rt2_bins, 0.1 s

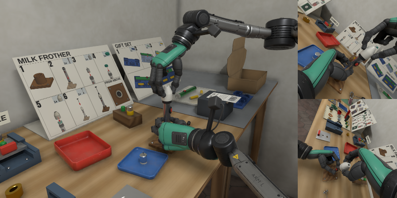R 531 33 178, 0 0 -100, 46 89 0, 22, tips 15 27 124, 26 64 125, 9 65 125, -10 43 56, -22 41 51. L 528 37 83, 64 -75 -17, -76 -64 -1, 15, tips 20 -31 124, 21 -62 125, 3 -62 124, -10 -43 56, -22 -42 51. Base. Camera 196 570 383, 56 -75 -34, -81 -59 -2

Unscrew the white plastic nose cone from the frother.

0 128 128 129 128 128 133 236 128 128 128 128 128 128 128 128 128 128 128 128 128 128 128 128 128 128 128 128 128 254 128 128 128 128 128 128 128 128 128 128 128 128 128 128 128 128 128 128
